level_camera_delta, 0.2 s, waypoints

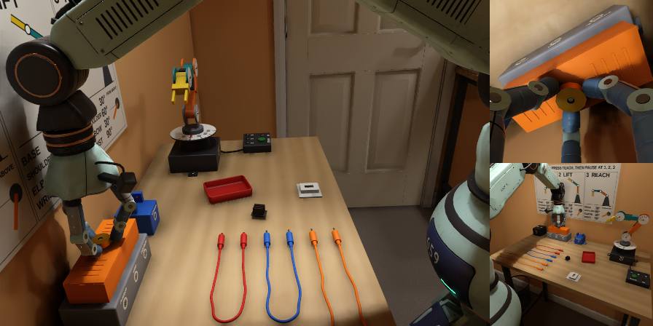R -236 330 454, 1 100 0, -87 1 -50, 26, tips 0 -22 147, 18 10 147, -17 10 147. Base. Camera 433, -3 43 90, 100 6 0

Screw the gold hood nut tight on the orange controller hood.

R500500500500506500482t500509497i489494495m508496495 B500500500
